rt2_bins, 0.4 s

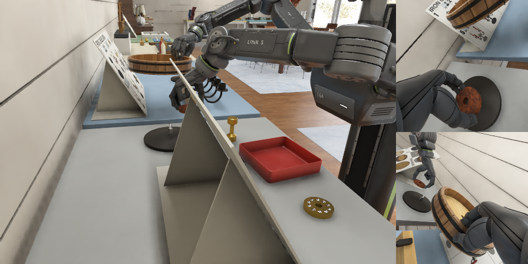R 563 -313 181, 33 29 -90, 67 60 43, 4, tips 14 31 104, 18 48 106, 4 48 105, -11 48 101, -23 55 91. L 605 9 107, 0 0 -100, -87 50 0, 48, tips 13 -9 105, 20 -70 105, 5 -70 105, -8 -36 47, -18 -36 42. Base. Camera 758 753 366, -22 -89 -41, -97 23 1

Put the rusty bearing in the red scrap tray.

0 128 128 128 128 128 128 255 128 128 128 128 128 128 128 128 128 128 128 128 128 128 128 94 152 133 129 129 126 149 128 128 128 128 128 128 128 128 128 128 128 128 128 128 128 128 128 128
